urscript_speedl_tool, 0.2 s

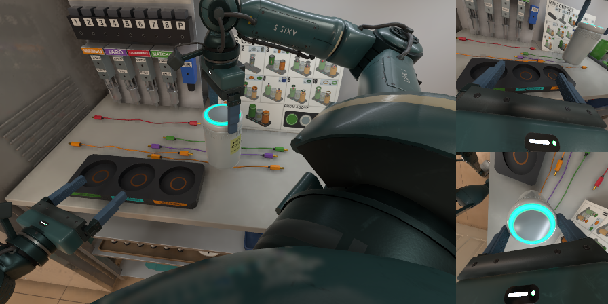R -12 287 399, 0 100 0, -43 1 90, 94. L -279 382 258, 36 14 92, 93 0 -37, 105. Base. Head -48 46. Camera 484, 0 72 70, 100 0 0

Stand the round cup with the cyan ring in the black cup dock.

speedl(in_tool([0.277, 0.062, -0.019, -0.02, 0.02, -0.01]), a=5) # right
rq_move(63) # right
speedl(in_tool([0.000, 0.000, 0.000, 0.00, 0.00, 0.00]), a=5) # left
rq_move(12) # left
set_base([0.000, 0.000, 0.00])
set_head([0.00, 0.00])
